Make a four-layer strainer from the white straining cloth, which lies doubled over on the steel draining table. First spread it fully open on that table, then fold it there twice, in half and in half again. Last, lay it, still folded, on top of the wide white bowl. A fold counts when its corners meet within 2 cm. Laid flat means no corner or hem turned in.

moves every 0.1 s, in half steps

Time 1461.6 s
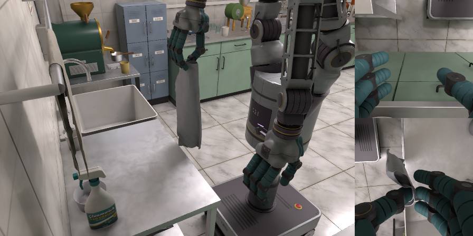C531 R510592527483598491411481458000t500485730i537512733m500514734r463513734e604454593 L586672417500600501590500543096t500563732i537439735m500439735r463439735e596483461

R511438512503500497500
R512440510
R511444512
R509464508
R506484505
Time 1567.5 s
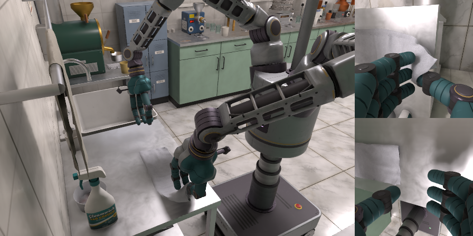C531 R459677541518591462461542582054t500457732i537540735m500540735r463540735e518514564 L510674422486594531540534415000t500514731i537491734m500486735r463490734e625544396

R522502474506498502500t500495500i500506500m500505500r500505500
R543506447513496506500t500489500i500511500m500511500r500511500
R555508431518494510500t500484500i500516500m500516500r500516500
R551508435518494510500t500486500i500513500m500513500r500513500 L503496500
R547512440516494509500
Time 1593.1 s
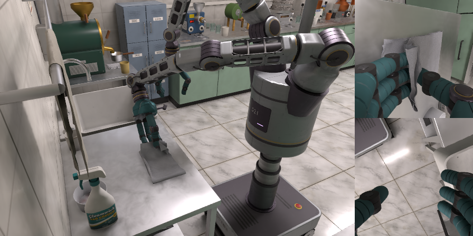C531 R493669614500600500400500500106t500432732i537566735m500566734r463565735e540481597 L473692508531569434530428438000t500513731i537491734m500486736r463490734e541585525

hold
hold
L506496500
hold
hold
L504496498501500498500
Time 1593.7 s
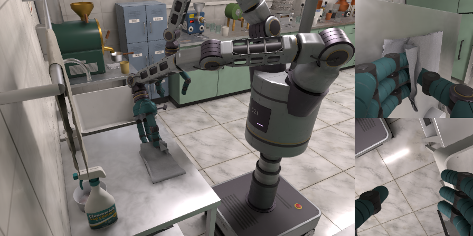C531 R493669614500600500400500500106t500432732i537566735m500566734r463565735e540481597 L473692508530569435530428438000t500513731i537491734m500486736r463490734e541584525

hold
hold
hold
L504502501502500501500
L503510503503500503500
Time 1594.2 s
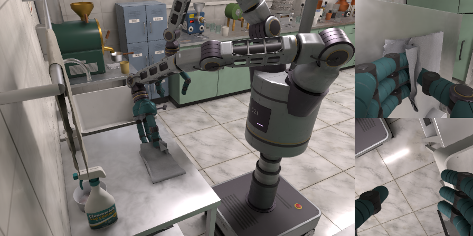C531 R493669614500600500400500500106t500432732i537566735m500566734r463565735e540481597 L473693508531570436530429437000t500513731i537491734m500486736r463490734e541585525

L503514503505500504500
L503512503505502504500
L503506503506502502500
L503502503504500501500
Lt500500499i500497500m500502498r500497500
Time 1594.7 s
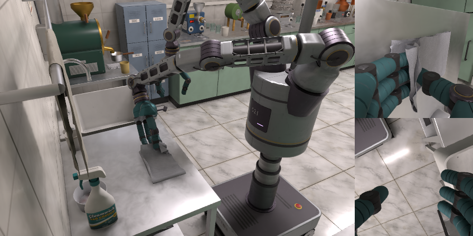C531 R493669614500600500400500500106t500432732i537566735m500566734r463565735e540481598 L473696510529573438531431434000t500513731i537491734m500486736r463490734e541584523

L503498500503500503500t500508500i500490501m500496499r500491501
L503496500503500503500t500513501i500487501m500491499r500487501
Lt500513501i500489501m500491500r500489501
Lt500508501r500493500
L504494498503500500500t500503500i500497500
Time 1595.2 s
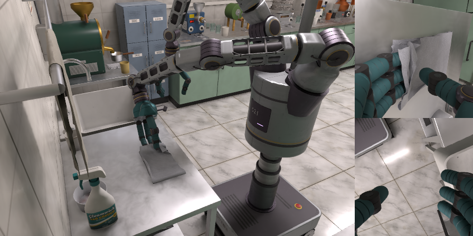C531 R493669614500600500400500500106t500432732i537566735m500566734r463565735e540481597 L472697510529574439531432433021t500526732i537477735m500477735r463477735e541583522

L504492498
L504490498
hold
hold
hold
hold
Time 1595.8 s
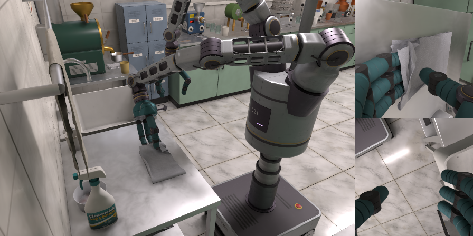C531 R493669614500600500400500500106t500432732i537566735m500566734r463565735e540481598 L472696510529574439531433433022t500526732i537476735m500476735r463476735e540582521

L499498510503500503500t500501500i500499500m500499500r500499500
L494498519505500504500
L492496525506500502500e507522514
L493496523507500504500
L493498520509500505500
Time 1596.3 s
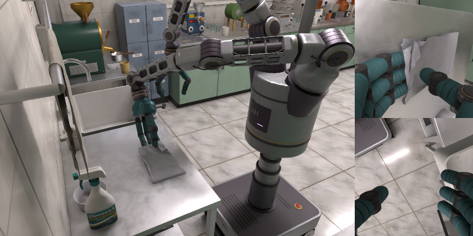C531 R493670614500600500400500500106t500432732i537566735m500566734r463565735e540482597 L470696515527578443533437430023t500527732i537475735m500475735r463475735e540583522

L493496520509500505500
L493496520510500506500
L493494520510500506500
L494494519513500506500
L496494520513500506500t500503500i500498500m500498500r500498500
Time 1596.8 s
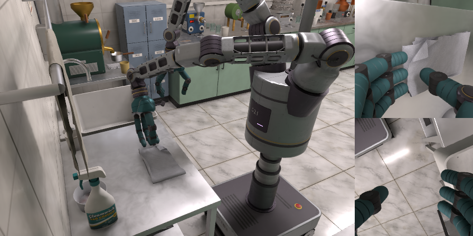C531 R493669614500600500400500500106t500432732i537566735m500566734r463565735e540482597 L467696521523584450536445424023t500527732i537475735m500475735r463475735e540578519

L494490519513500506500t500508500i500492500m500492500r500492500
L494484522516500506500t500508500
L497472524518500507500
L500458524519500509500
L502448525519500509500
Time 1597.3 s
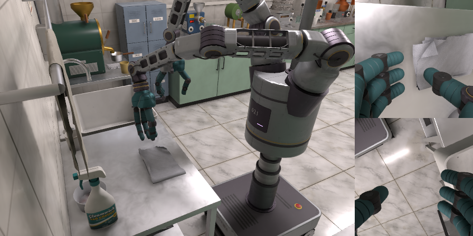C531 R493670614500600500400500500106t500432732i537566735m500566734r463565735e540482597 L465691528516591462538458418039t500535732i537468735m500468735r463467735e539567511

L503444524520498507500e506452444
L506444521522498508500
L511448515523498507500t500502500i500498500m500498500r500498500
L518454507519494506500t500508500i500492500m500492500r500492500
L524458503515488505500t500510500i500490500m500490500r500490500
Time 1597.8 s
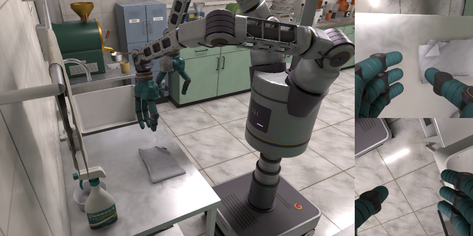C531 R493669614500600500400500500106t500432732i537566735m500566734r463565735e540482597 L467678533509597477543475413048t500539732i537463735m500463735r463463735e542550494

L535462496512482505500
L547464488512478505500
L560464480510478504500
L568464474510478504500e533456425
L576464468510476504500
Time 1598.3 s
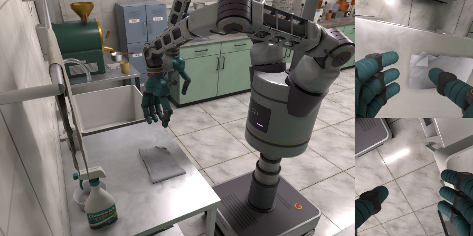C531 R493669614500600500400500500106t500432732i537566735m500566734r463565735e540482597 L480670530505599487560486421060t500545732i537457735m500457735r463457735e550534477

L581468462511476502500
L584470459510476501500
L585472454510478501500
L584474451510478501500
L581478446508478499500e560464431
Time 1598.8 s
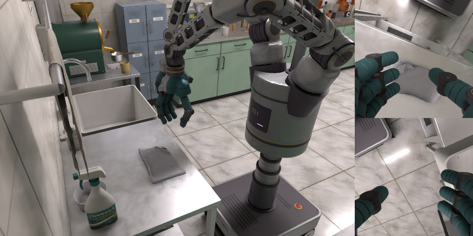C531 R493670614500600500400500500106t500432732i537566735m500566734r463565735e540482597 L501663519501600496575497434060t500545732i537457735m500457735r463457735e566516458

L577484442507480501500e558472436
L570490441506482500500
L562494440504482498500
L558496436503482497500
L556498432501484496500
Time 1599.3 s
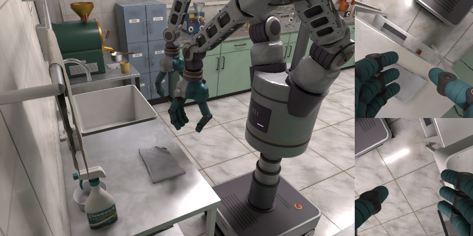C531 R493670614500600500400500500106t500432732i537566735m500566734r463565735e540482597 L518661504498600500585502448060t500545732i537457735m500457735r463457735e583506444

L557500428501484496500
L560500425501484496500e548490460
L561500421500484497500e553490461
L562502416500486497500e554488465
L562504413498486496500e554488468
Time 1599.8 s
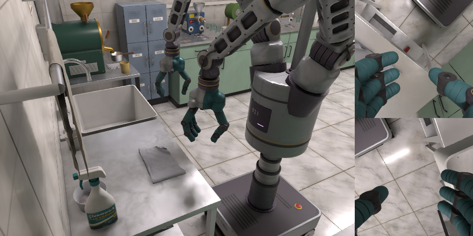C531 R494669614500600500400500500106t500432732i537566735m500566734r463565735e540482598 L533662483499600501592501460060t500545732i537457735m500457735r463457735e599500435

L562504411498486496500e557490468
L562506408498486499500e559492469
L560508404498488499500
L558508402500488497500
L554512401500490497500
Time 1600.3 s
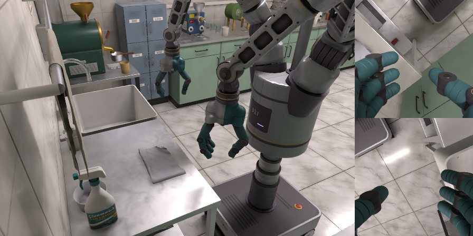C531 R494669614500600500400500500106t500432732i537566735m500566734r463565735e540482598 L547665458499600501596501471060t500545732i537457735m500457735r463457735e616496427

L549512410498490499500
L531508442
L513500479
hold
R500498503
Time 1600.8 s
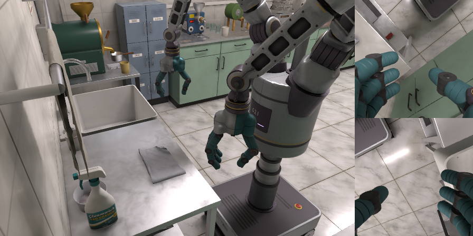C531 R493669614500600500400500500106t500432732i537566735m500566734r463565735e540482598 L552667448500600501597501474060t500545732i537457735m500457735r463457735e623495424

hold
hold
R503496500
L499498502
hold
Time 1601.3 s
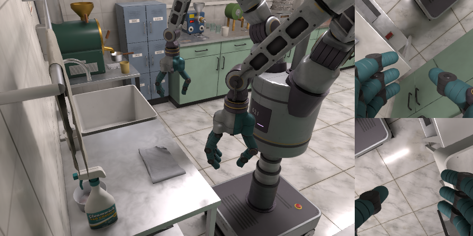C531 R493669614500600500400500500106t500432732i537566735m500566734r463565735e540482598 L552667448500600500597500474060t500545732i537457735m500457735r463457735e623495424

hold
hold
R495496466500514500500t500506500i500494500m500494500r500494500
R485498432500530500500t500511500i500489500m500489500r500489500
R481498412500538500500t500512500i500488500m500488500r500488500
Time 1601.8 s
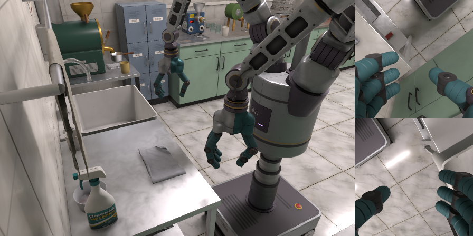C531 R491669605500600500401500514093t500438732i537559735m500559735r463558735e539482592 L552667448500600500597500474060t500545732i537457735m500457735r463457735e622495424

R483498413500538500500t500512500i500488500m500488500r500488500
R484498415500536500500t500512500i500488500m500488500r500488500e499518406
R484500417500536500500t500511500i500489500m500489500r500494500e502520406 L504496501
R484500417500534500500t500503500i500498500m500499500
R486502419499534502500t500501500i500498500m500499500r500497500
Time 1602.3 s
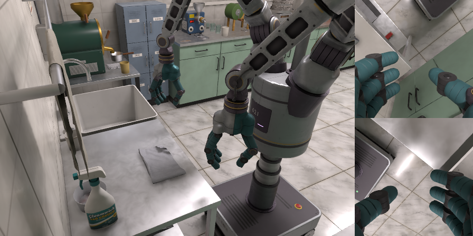C531 R486670583501600500412501547067t500451732i537546735m500546735r463547735e540486568 L552667448500600500597500474060t500545732i537457735m500457735r463457735e622495424

R486502419500536503500t500501500m500499500r500499500
R487502420499536502500t500504499i500497499m500496499r500497499
R489502419499534502500t500502500i500498500m500498500r500497500
R487502420499534502500i500499500r500498500
R489502421499534502500t500503500i500498500m500499500r500497500
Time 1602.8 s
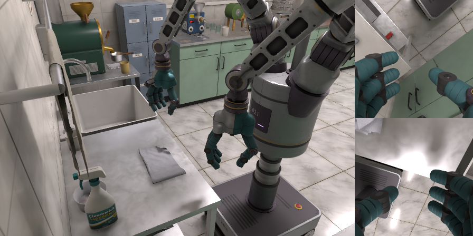C531 R482671561500600501433500574063t500453732i537544734m500544734r463543735e544492547 L552667448500600500597500474060t500545732i537457735m500457735r463457735e622495424

R489502421499534502500t500501500i500499500m500499500r500499500
R490506417500536503500t500504500i500498500m500498500r500498500
R490508414502536501500t500501500i500499500r500501500
R491508413502536501500i500500501m500499500r500501500e529550414
R492510411500536503500t500499500i500501500r500501500e531552418
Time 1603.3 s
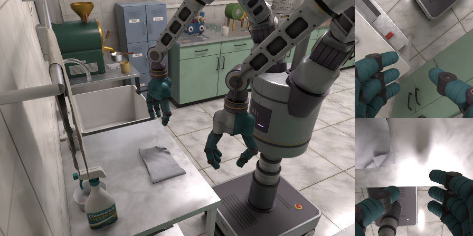C531 R479673538501600502462498593059t500456732i537543735m500543734r463543735e552502526 L552667448500600500597500474060t500545732i537457735m500457735r463457735e622495424

R492514411500538503500
R492516411500538503500
R492516414503538503500
R494516413502536504500
R494520413500536503500
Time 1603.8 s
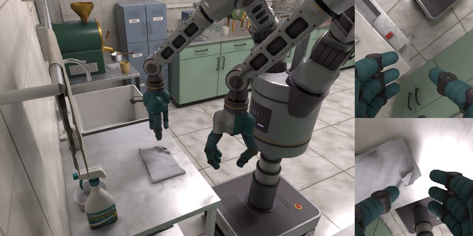C531 R477678514501600505498495600060t500455732i537543734m500543734r463543735e561517507 L552667448500600500597500474060t500545732i537457735m500457735r463457735e622495424

R492522414500536503500
R494524421500534503500
R495524429499530504500e512560465
R498524445497524503500e507552474
R499522459497518503500r500499500
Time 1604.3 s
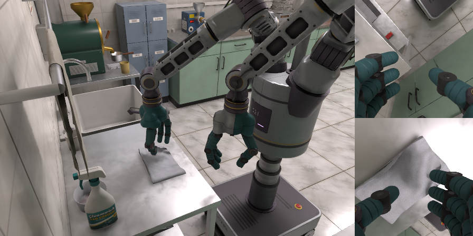C531 R476685495502600507526493596060t500455732i537543734m500543734r463543735e566533496 L552667448500600500597500474060t500545732i537457735m500457735r463457735e622495424

R498520477497510503500i500499500
R499520492
R499520502
R500520503497500500500
R500520503
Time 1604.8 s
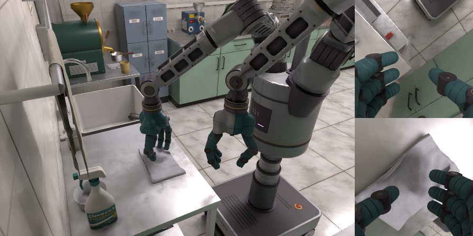C531 R476691492502600506530494595060t500455732i537542734m500543734r463542735e565539495 L552667448500600500597500474060t500545732i537457735m500457735r463457735e622495424

R500518503
R502510504
hold
hold
hold
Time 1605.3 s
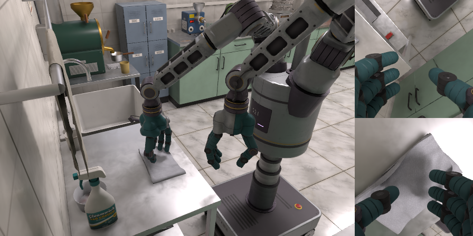C531 R476694492502600506529494595060t500455732i537542734m500543734r463542735e564540495 L552667448500600500597500474060t500545732i537457735m500457735r463457735e622495424

hold
hold
R499498504
R500498506
hold
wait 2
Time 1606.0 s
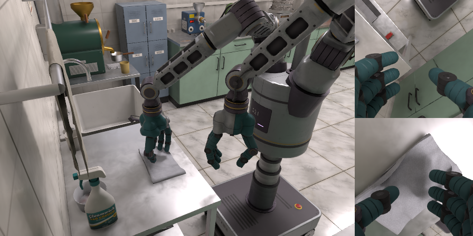C531 R475694493502600506529494595060t500455732i537542734m500543734r463542735e564540495 L552667448500600500597500474060t500545732i537457735m500457735r463457735e622495424

R500504503
R500512503
R502518504
R500514503
R500510503497500500500
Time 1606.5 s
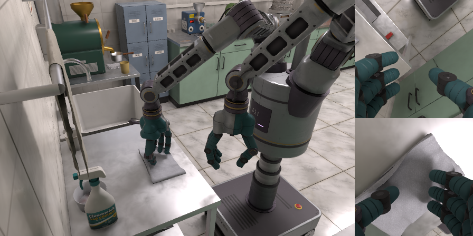C531 R475698493502600506529494595060t500455732i537542734m500543734r463542735e562542495 L552667448500600500597500474060t500545732i537457735m500457735r463457735e622495424

R502506501
R503506503499500502500
R502504501
R502504501
R500502503
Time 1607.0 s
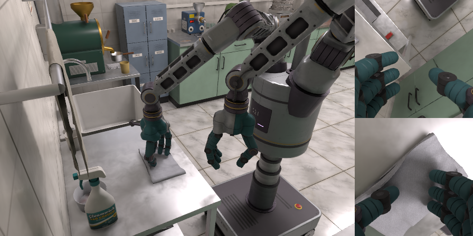C531 R475700493501600505529495595060t500455732i537542734m500543734r463542735e562543495 L552667448500600500597500474060t500545732i537457735m500457735r463457735e622495424

R502502504
hold
hold
R502502507t500497501i500503500m500502500r500503500
R502500510t500496501m500503500
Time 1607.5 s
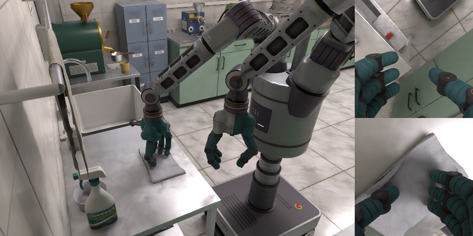C531 R475700493501600504529495595061t500454732i537543735m500543734r463543735e562543495 L552667448500600500597500474060t500545732i537457735m500457735r463457735e622495424

R504500511500500500500t500493501i500505500m500505500r500505500
R504502511t500495500i500502500m500502500r500502500
Rt500491500i500505500m500505500r500505500
R503500508t500494500i500502500m500502500r500503500
R505500510t500490500i500506500m500506500r500507500
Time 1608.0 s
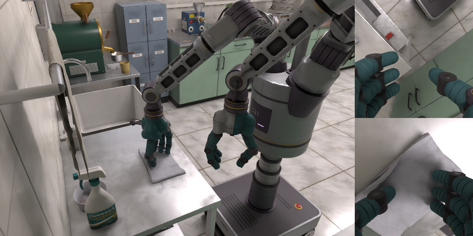C531 R476700495501600504529496595074t500447732i537549735m500549734r463549735e561541496 L552667448500600500597500474060t500545732i537457735m500457735r463457735e622495424

R504500511500500500500t500493500i500503500m500503500r500503500
R505500510t500489500i500507500m500507500r500506500
R503500508t500492500i500504500m500504500r500503500e498516496
R503500508t500490500i500507500m500507500r500507500
R503500508i500504500m500504500r500505500
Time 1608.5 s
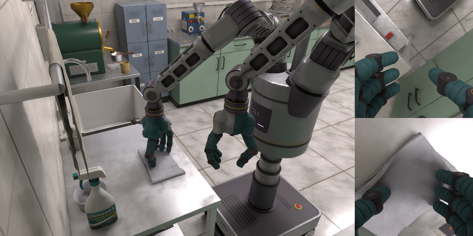C531 R476700497501600503530497595092t500436731i537556735m500556734r463556735e561541496 L552667448500600500597500474060t500545732i537457735m500457735r463457735e622495424

R503498508t500491500i500506500m500506500r500507500
R505500510i500505500
R504500511t500492500i500506500m500506500r500506500
R503498508500500500500i500505500m500505500r500505500
R503498508t500494501i500505500m500506500r500505500
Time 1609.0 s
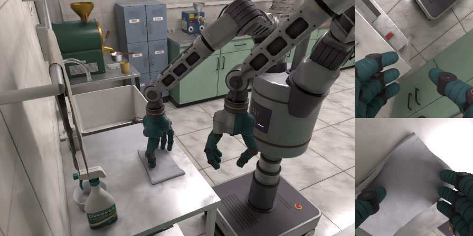C531 R477700498500600503529497596108t500427731i537564734m500564734r463564735e561540496 L552667448500600500597500474060t500545732i537457735m500457735r463457735e622495424

R503498508t500495501i500505500m500505500r500505500
R503498508t500494501i500505500m500505500r500505500
R503498508t500495500i500505500m500505500r500505500
R503498508t500495500i500505500m500505500r500505500
R502500510t500495500i500506500m500506500r500505500
